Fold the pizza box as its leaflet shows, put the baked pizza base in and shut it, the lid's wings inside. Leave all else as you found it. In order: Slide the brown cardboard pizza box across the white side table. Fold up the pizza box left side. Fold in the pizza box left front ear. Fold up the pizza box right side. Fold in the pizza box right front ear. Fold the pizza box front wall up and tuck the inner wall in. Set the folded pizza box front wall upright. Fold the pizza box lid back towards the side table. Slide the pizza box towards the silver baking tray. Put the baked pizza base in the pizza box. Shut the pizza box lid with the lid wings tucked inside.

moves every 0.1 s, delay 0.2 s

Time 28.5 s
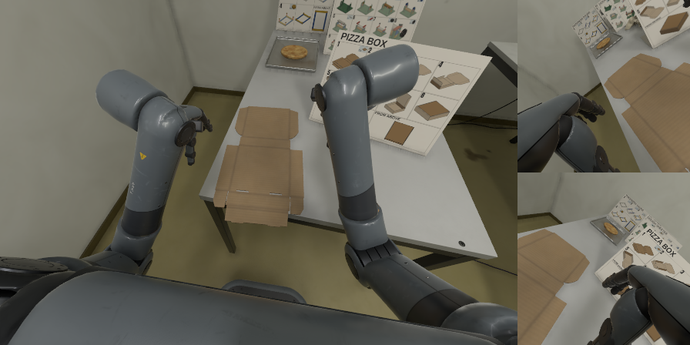C555 R542585353499600499513501599096t517487622i529606624m506607625r482607621e555606276 L456591344500600501485501401096t517513622i529394623m506393625r482393621e423612275

hold
R500498500 L500498500
R500492500e500492500 L500492500e500492500
R500485500e500484499 L500485500e500484499
R500478500e500479500 L500478499e500479500
R500474499e500477503 L500474499e501478505
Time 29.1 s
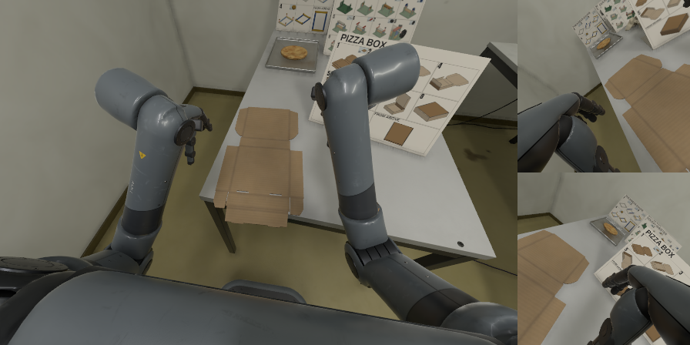C555 R542585353499600499513501599096t517487622i529606624m506607625r482607621e555607276 L456591344500600501485501401096t517513622i529394623m506393625r482393621e423613275

R500475500e500477503 L500475500e501478505
R500478500e500479501 L500478501e500479502
R500480500e500480500 L500480500e500480499
R500480500e500480499 L500480500e500480499
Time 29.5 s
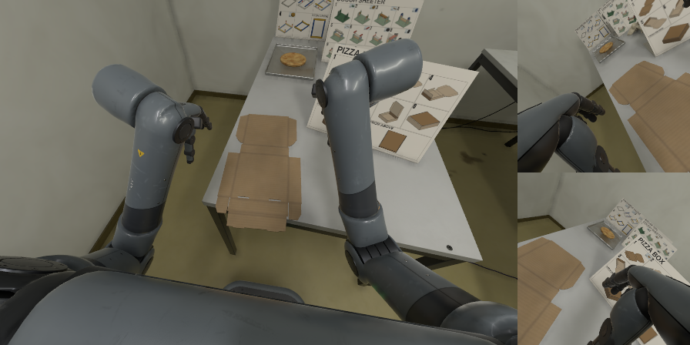C555 R542583353499600499513501599096t517487622i529606624m506607625r482607621e555606277 L456589344500600501485501401096t517513622i529394623m506393625r482393621e423613277

R500480500e500480499 L500480500e500480499
R500480500e500480499 L500480500e500479499
R500479500e500479500 L500479500e500479499
R500480499e500480499 L500480499e499479499
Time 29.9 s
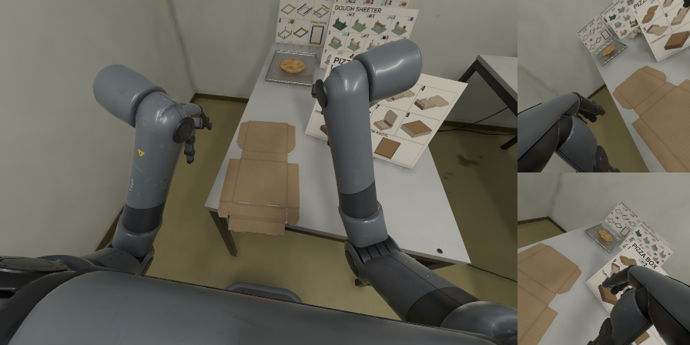C555 R542583353499600499514501599096t517487622i529606624m506607625r482607621e555606277 L456589344500600501485501401096t517513622i529394623m506393625r482393621e423613277

R500484499e500482497 L500484500e498481495
R500491500e501488496 L500491500e499487494
hold
hold
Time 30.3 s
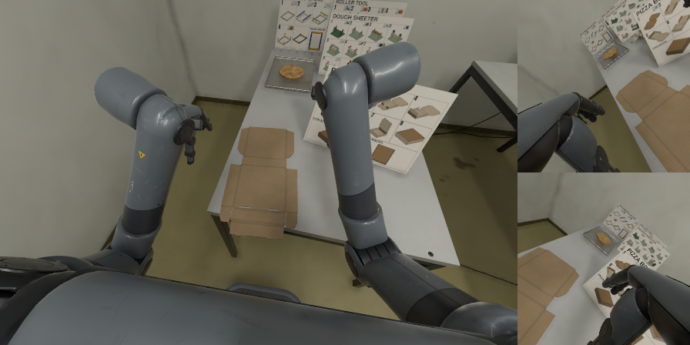C555 R542584353499600499513501599096t517487622i529606624m506607625r482607621e555606277 L456590344500600501485501401096t517513622i529394623m506393625r482393621e423613276

hold
hold
hold
B496500501
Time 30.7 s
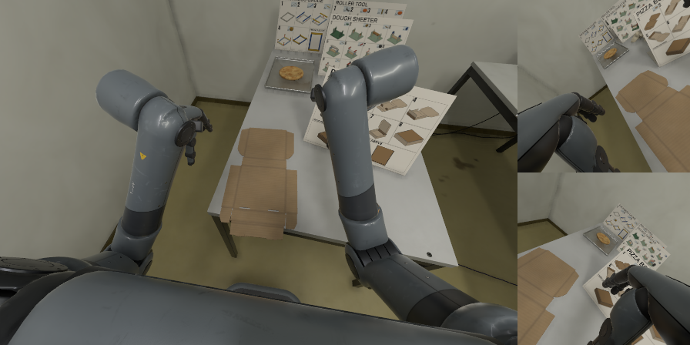C555 R542585353499600499514501599096t517487622i529606623m506607625r482607621e555606276 L456591344500600501485501401096t517513622i529394623m506393625r482393621e423612275

B484500503
B468500506
B455500509
B450499511
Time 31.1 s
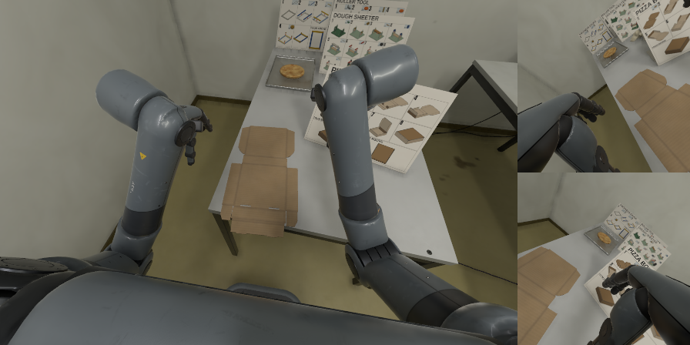C555 R542586352499600498513502599096t517487622i529606623m506607625r482607621e555606276 L456591344500600500485500401096t517513622i529394623m506393625r482393621e423612275

B452499511
B463500507
B479500502
hold
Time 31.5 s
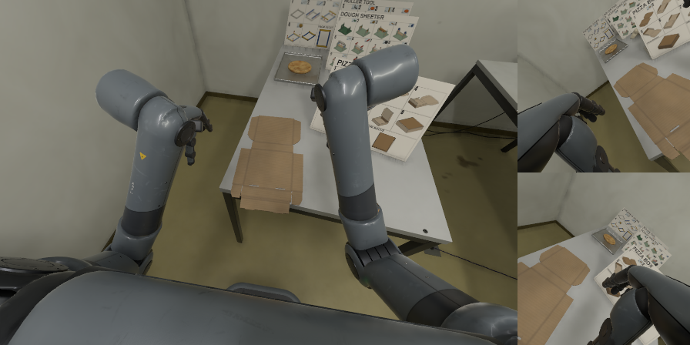C554 R542584353499600500513500599096t517487622i529606623m506607625r482607621e556606279 L456590345500600501485501401096t517513622i529394623m506393625r482393621e424613279

hold
hold
hold
hold
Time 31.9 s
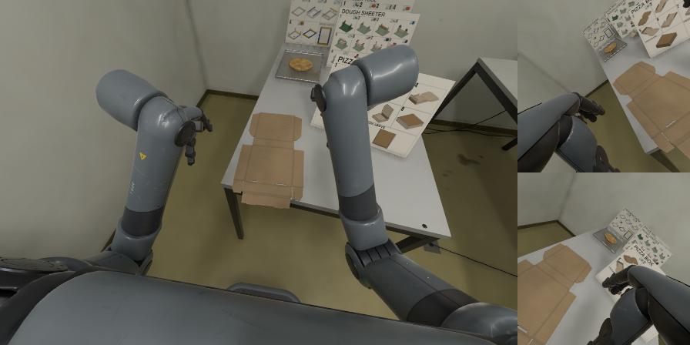C555 R542585352499600499514501599096t517487622i529606623m506607625r482607621e555606275 L456591344500600501485501401096t517513622i529394623m506393625r482393621e423612274

hold
hold
hold
hold
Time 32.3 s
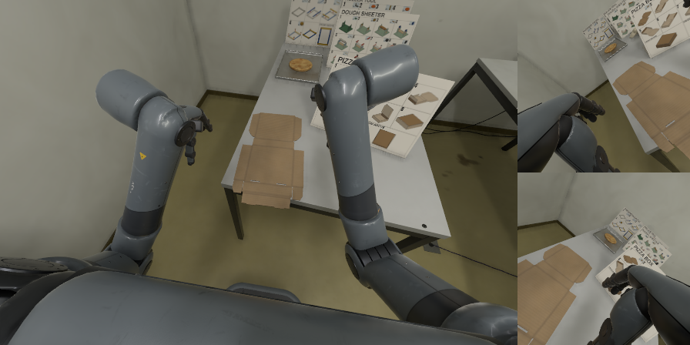C555 R542585353499600499514501599096t517487622i529606623m506607625r482607621e555606276 L456591344500600501485501401096t517513622i529394623m506393625r482393621e423612275

hold
Lt514493501i501494497m500488496r499488495
Lt514490502i501495498m500488497
Lt514489501i501495497m500488496r499488495
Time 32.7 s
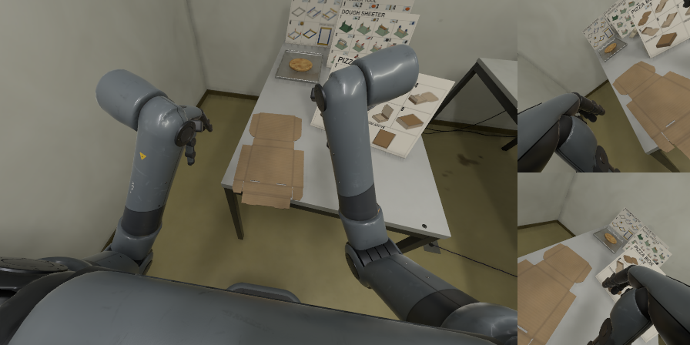C555 R542585353499600499514501599096t517487622i529606623m506607625r482607621e555606276 L456591344500600501485501401096t517513622i529394623m506393625r482393621e423612275

Lt514486499i501495497m500488495r499489494
Lt513486499i501495498m500488495r499489493
Lt512489498m500488495r499489493
Lt512494497m500489493r499490492
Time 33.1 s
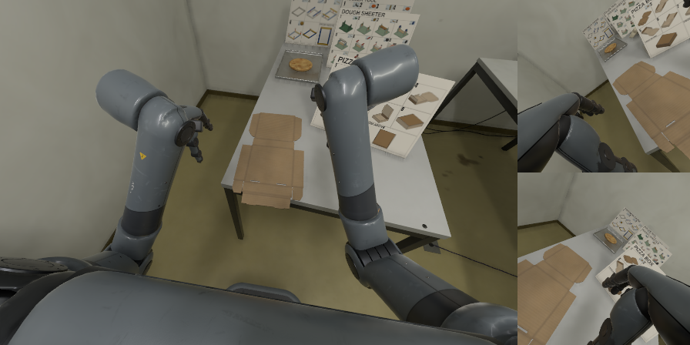C555 R542585353499600499514501599096t517487622i529606623m506607625r482607621e555606276 L456591344500600501485501401096t537498623i529391622m506376619r480377614e423612275

Lt512498496i501495497m500490493r499490492
Lt512499497i501495498m500492495r499490491
Lt511499496i501495497
Lt511498496i501495498m500497499r499495495
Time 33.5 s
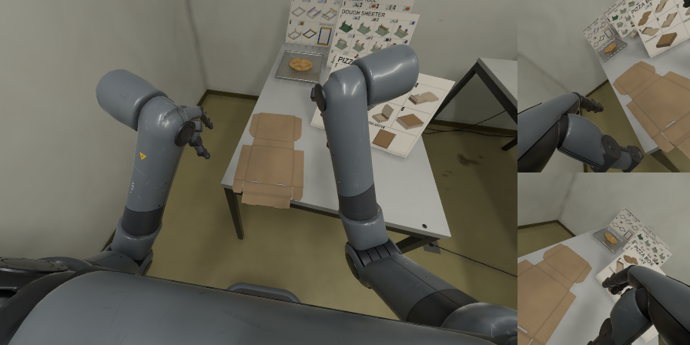C555 R542585353499600499514501599096t517487622i529606623m506607625r482607621e555606276 L456591344500600501485501401096t552489620i530386620m506362611r479363604e423612275

Lt511498495i501495497m500497498r500497497
Rt512505501i501507497m500509498r499509497 Lt511498495i501495497m500496498
Rt514509502i501505498m500512497r499512495 Lt511498495i501495497m500496498
Rt514511502i501505498m500512497r499512495 Lt510498494m500497498
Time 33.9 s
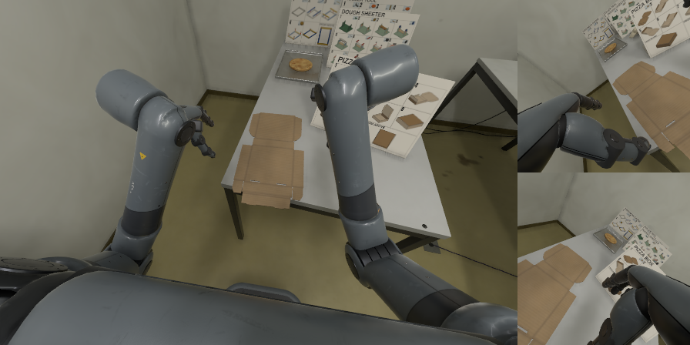C555 R542585353499600499514501599096t517487622i529606623m506607625r482607621e555606276 L456591344500600501485501401096t566487615i530381617m506357609r478357598e423612275

Rt514514500i501505498m500512496r499511494 Lt510499492i501495497m500496497
Rt513513499i501505498m500512495r499511494 Lt511502493i501496497m500496497
Rt513510497i501505497m500512494r499511493 Lt512502494i501496497
Rt512507497i501505498m500512494r499511493 Lt511501493i501496496m500497497
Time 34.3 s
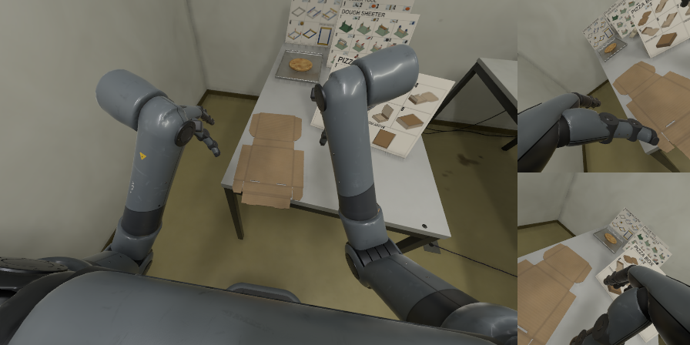C555 R542585353499600499514501599096t536501624i530613621m506623621r480622615e555606276 L456591344500600501485501401096t580487608i531376614m506352606r478356597e423612275

Rt512504497i501505497m500511493r499510492 Lt510501491m500497497
Rt512502497i501505497m500510494r499510491 Lt510501491i501495497
Rt511502496i501505497m500508494r499509491 Lt510500491
Rt511500495i501505497m500506496r499507493 Lt509500490i501496497
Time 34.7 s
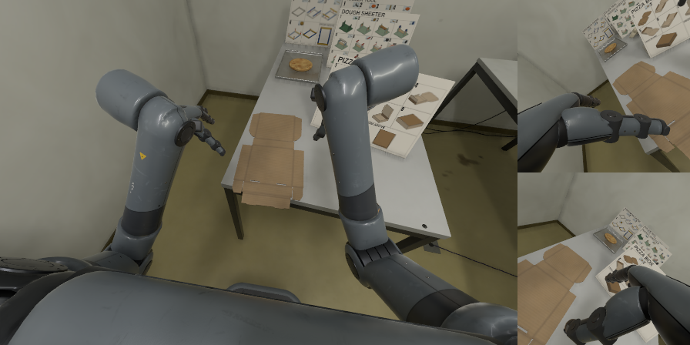C555 R542585353499600499514501599096t551510620i530618618m506638613r479636605e555606276 L456591344500600501485501401096t594489599i531374613m506348602r478356597e423612275

Rt511500495i501505497m500505497 Lt508500489i501496496
Rt511502495i501505497m500503498 Lt507498489i501496496
R500503500t510503495m500504498 L501503502500501500500t505494490i500496496
R498516500501499500500t510503495i501504497m500504497e514507488 L507516515501505499500t504490491i501496496
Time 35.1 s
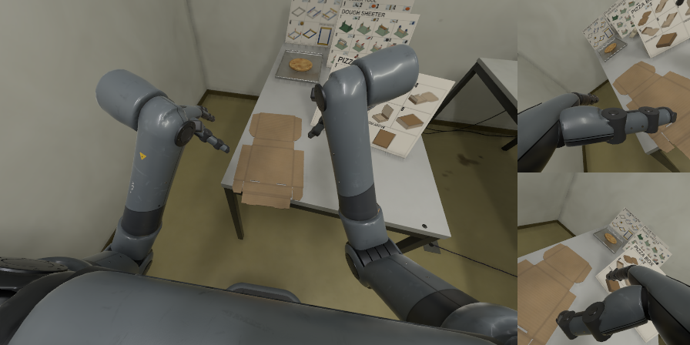C555 R542585353499600499514501599096t565511615i531623615m506646607r478644597e555606276 L456591344500600501485501401096t605488587i532369609m506347601r478356597e423612275

R497531500503497500500t510503494i501504497m500504497e527511477 L514530529502510499500t503488492
R496539500503496500500t509501492i501504497m500504496e533511471 L518536536503512499500t502488492i501496496
R495540500503497500500t511499493i501504497e525510471 L519536538503512498500t503490491
R495540500503497500500t512499493i501504496e514510471 L518536537503512498500t503492490
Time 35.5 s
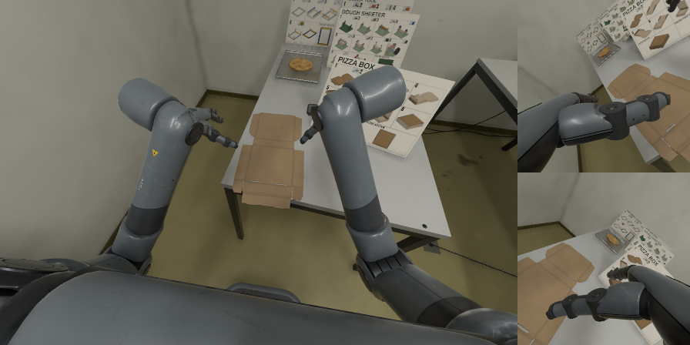C555 R541594353500600502511498599096t579512609i531626613m506651604r478644597e561608271 L460599353501600502475502403096t610477576i532368608m506347601r478356597e423613273

R494540500503497500500t511499493i500504497 L517536537504512498500t504494490i501496496
R494539500503497500500t510499491i501504496 L517536537504512498500t503495490
R494540500503497501500t510500491 L518537537504512498500t503495490
R495540500503496501500t509500490i500504496 L518537538504512498500t503495489i501496496
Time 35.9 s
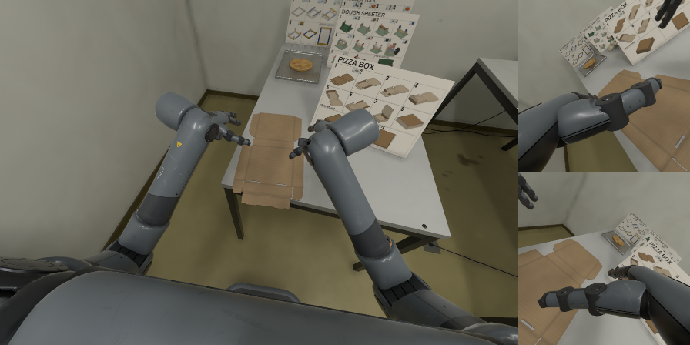C555 R539611353500600506506494600096t593512600i532630610m506653601r478644597e568613259 L468615369504600505458506409093t614467564i532367607m506347601r478356597e423612275

R495539501503496500500t508500489 L517536538504512498500t502496491
R495539501503497500500t507500489 L517536537504512498500
R495539501503497500500t506505490 L517536536504512498500i500496496
R495540500504497500500t504510491i501504496 L518537537504512498500
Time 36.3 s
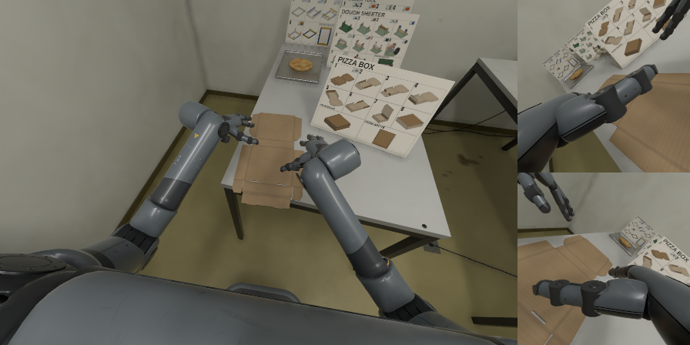C555 R536628354499600510501490600096t604513588i532631609m506653601r478644597e569615249 L476631385508599508443511419088t617461552i532366606m506347601r478356597e425610283

R496539500504497500500t503512492 L517536537504512498500i500496496
R496537500503497500500t502512491 L517534535503512498500i500496496
R496534500503497500500t503509491i501504496 L516532534503511498500
R496524499t504507490 L511521524503507499500i500496496
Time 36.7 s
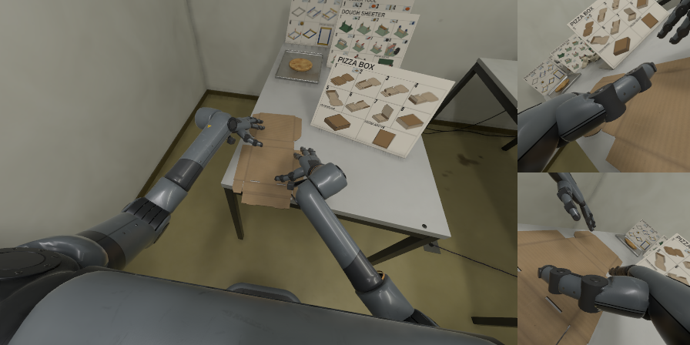C555 R534646354499599515496485599096t609524577i532632608m506653601r478644597e569617241 L483647401512599510429515431088t617461550i532364604m506347601r478356597e431603295

R498510499t504505490 L504507510i500496496
Rt504505490i501504496 Li500496496
Rt503505490 Li500497496
Rt503505490 Li500497495
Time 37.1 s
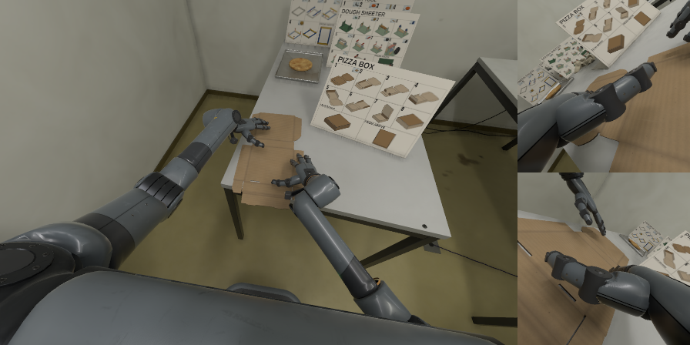C555 R533654354499599517494483598093t614533565i532632608m506653601r478644597e568617239 L487655409514598511424518438091t618461550i533360600m506347601r478356597e439594306

Rt502505491i501504496 Li500498497
R501500501 Li500500499
Lt500499500i500501501
Ri500504496
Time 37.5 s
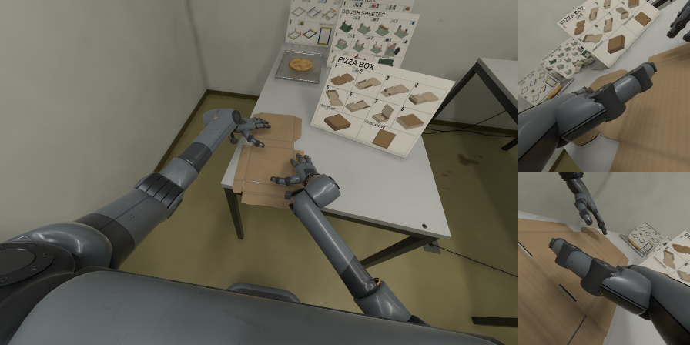C555 R533654354499599517494483598088t617539553i532633607m506653601r478644597e568617239 L487655409514598512424518438092t618461550i533356595m506347601r478356597e439594306

Rt500500499 Lt499499501
Ri500504496
Ri500504496
R500504500 L500505497t500499500
R501518500i500504496 L499518487t500499500
R501528500i500504496 L499527481
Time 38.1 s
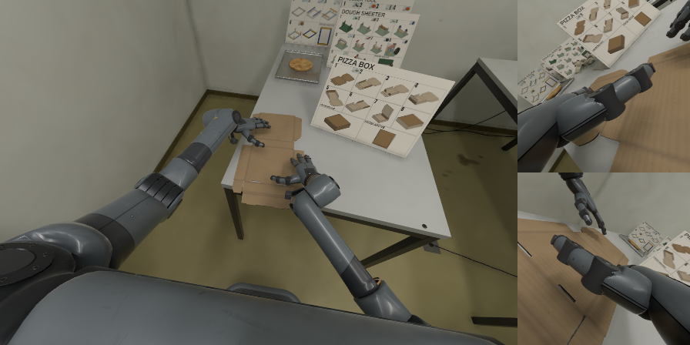C555 R533654354499599517494483598088t618540551i533636604m506653601r478644597e568617239 L487655409514598512424518438091t617460551i533358596m506347601r478356597e439594306

R500523499i500504496 L499523487
R500513499i500504496e501500500 L500512497
R500509500i500503496 L499508500
R501507500i500503496m500499500 L500507500t500501500
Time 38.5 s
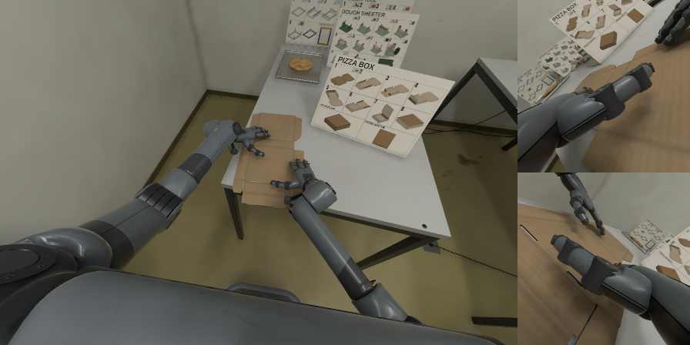C555 R533663354499599517494483598091t618540551i533641599m506653601r478644597e567618238 L487663404514598512424518438090t617459551i533358596m506347601r478356597e438599302

R500505500i500503495m500499500 Lm500502502
Rm500498501 Li500501502m500504505
Ri500503495m500496505r500499501 Li500503504m500505506
Rm500496506 Lm500504505r500501502
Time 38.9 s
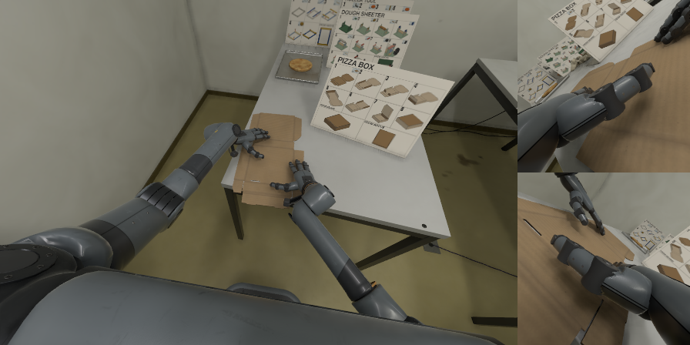C555 R533665355499598518494482598093t618540551i533643596m506655599r478645596e567618239 L487665404514598513424519438091t617459551i533357596m506345599r478356597e439598303

R500502495m500497505r500498502 L500503495t500499500m500505506
R501502482i500503495m500496505r500498502 L502504484498501501500m500505506r500500501
R502502469m500493508 L505504472i500501501m500505506r500500499
R505503463498501500500i500503496r500498502 L509504465t500501500i500499500m500506507r500497496
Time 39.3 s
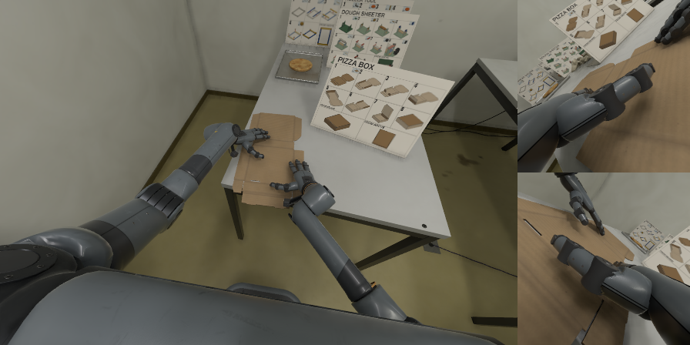C555 R533665354499598518494482598093t618540551i533644595m506655599r478644597e567618238 L487665404515598513424520438091t617459551i533358598m506346601r478356598e438599302

R510503463i500502497m500493508 L514503465498501502500t500501500i500499499m500507508r500497495
R515504466498501500500m500494507r500499501 L520504469498502502500i500498497m500505505r500496495
R518504469i500500499m500495505r500501500 L522504473i500499498m500502502r500496495
R517504473m500497503r500500501 L521504477498502501500t500499500i500500499m500499499
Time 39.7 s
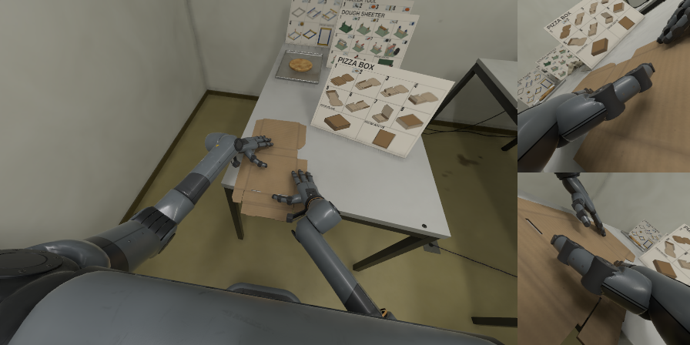C555 R535664340499598519495481598093t618540551i534646593m506654601r478643598e569617224 L491665391515598513424520439091t617459551i533358597m506347601r478356597e434608290

R515504477498501500500i500502497m500499501r500501500 L519504480m500501500r500499499e502505490
R514503479498502500500m500497503r500500499 L518503482i500500501m500501500r500501501e499503494
R512503482i500503495m500496504r500503495 L516502485499501501500t500501500i500501502m500499499e499502495
R507502490i500503495m500495505 L509502491t500501500i500503504m500503504r500501502
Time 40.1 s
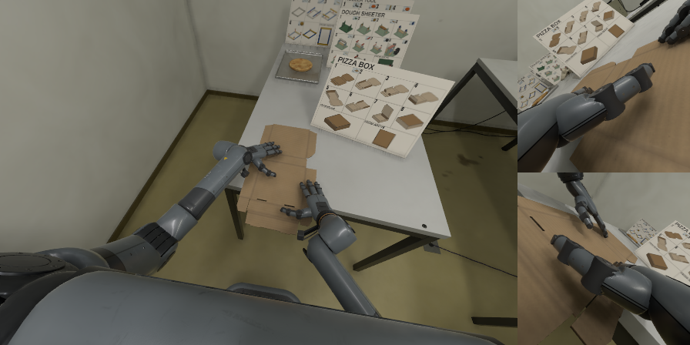C555 R542665329499598519495481598093t618540551i533644596m506655599r478644597e572613212 L499665381516598512423520440092t617459551i533357595m506345599r478352593e435612283

Rm500493508 L503502497499501501500m500506508r500502503
Ri500503497 Li500504504m500507508
Rm500495506r500504495 Lt500499500m500507508r500499499
R501499499i500501499m500494507 L500499499m500506506
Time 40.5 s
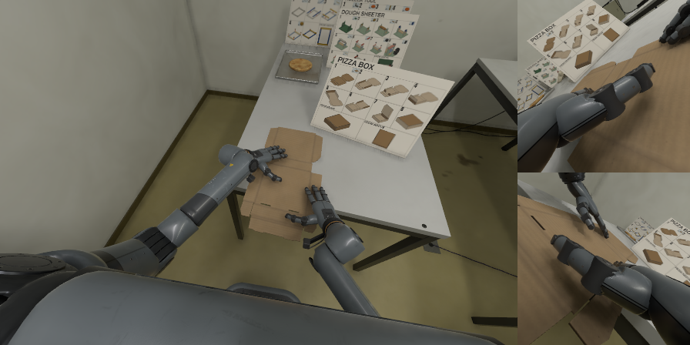C555 R545665324499598519496481598093t618540551i534644595m506654599r478645597e574611207 L504665377516598512422520441092t617460551i533357596m506345599r478354595e435612281

R501486499i500497504r500502497 L499486499i500502502
R501471499r500499500e514496503 L499471500t500501500i500499500
R500457500i500498502m500500501r500498502e516496505 L500457501t500501500i500498498m500500499
R500456500m500503496r500497504 L500456500i500498498m500497497
